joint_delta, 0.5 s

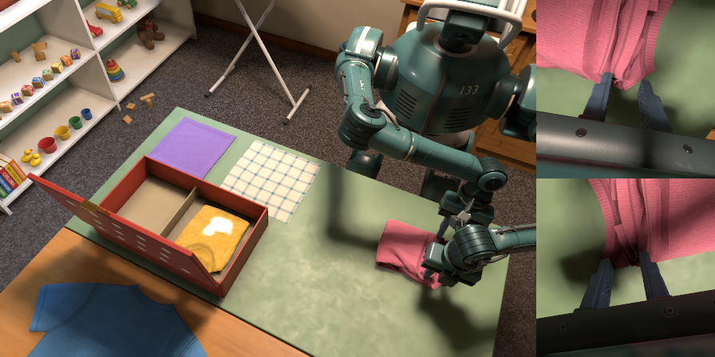R joints 102 -14 -103 92 -93 81 107, 349 138 34, 25 -5 -97, -2 -100 5, 32. L joints 83 33 -83 92 91 -94 -123, 472 127 38, -11 -5 -99, 2 100 -5, 32. Torso joints 284. Base. Camera 993 -67 946, -56 -25 -79, -40 92 -1

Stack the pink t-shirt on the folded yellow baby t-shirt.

R500498509494497492501503 L508505498501498483498503 B500500500
